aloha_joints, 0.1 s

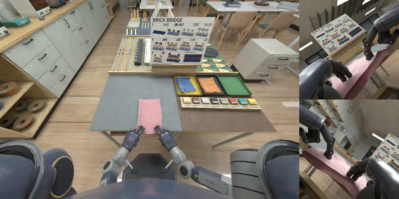R joints -69 -43 3 99 -115 -41 132, 300 -58 -17, 60 33 -73, 64 35 69, 71, tips 15 4 125, 23 90 125, 6 90 125, -10 40 66, -21 39 60. L joints 18 -47 -7 99 112 -43 -135, 298 61 -16, 60 -32 -73, -64 36 -68, 70, tips 15 -5 125, 23 -89 125, 6 -89 126, -10 -40 66, -22 -39 59. Torso joints 533. Base. Head 0 54. Camera 103 -1 644, 58 0 -81, 0 -100 0
[0.315, -0.813, -0.130, 1.736, 1.954, -0.751, -2.353, 0.73, 0.015, -0.005, 0.125, 0.023, -0.089, 0.125, 0.006, -0.089, 0.126, -0.010, -0.040, 0.066, -0.022, -0.039, 0.059, -1.201, -0.748, 0.061, 1.724, -2.010, -0.714, 2.306, 0.74, 0.015, 0.004, 0.125, 0.023, 0.090, 0.125, 0.006, 0.090, 0.125, -0.010, 0.040, 0.066, -0.021, 0.039, 0.060, 0.533, 0.000, 0.000, 0.000, 0.001, 0.949]

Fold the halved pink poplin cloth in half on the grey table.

[0.316, -0.811, -0.134, 1.734, 1.952, -0.747, -2.353, 0.73, 0.015, -0.004, 0.125, 0.023, -0.089, 0.125, 0.006, -0.090, 0.125, -0.010, -0.040, 0.066, -0.021, -0.040, 0.059, -1.200, -0.748, 0.062, 1.723, -2.006, -0.710, 2.304, 0.72, 0.015, 0.004, 0.125, 0.024, 0.088, 0.125, 0.006, 0.089, 0.125, -0.010, 0.040, 0.065, -0.021, 0.039, 0.059, 0.533, 0.000, 0.000, 0.000, 0.002, 0.949]
